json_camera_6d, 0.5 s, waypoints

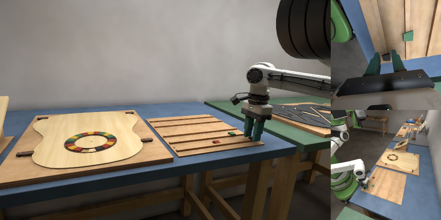R 316 93 760, -4 96 27, -34 -27 90, 34. Base. Camera 295, 4 -96 -27
{"arm": {"position": [0.316, 0.093, 0.760], "rotation": [-0.938, 0.053, -0.343, -0.344, -0.267, 0.900], "gripper": 0.034}, "base": [0.000, 0.000, 0.000]}

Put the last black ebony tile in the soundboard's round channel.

{"arm": {"position": [0.316, 0.093, 0.760], "rotation": [-0.938, 0.053, -0.343, -0.344, -0.267, 0.900], "gripper": 0.013}, "base": [0.000, 0.000, 0.000]}
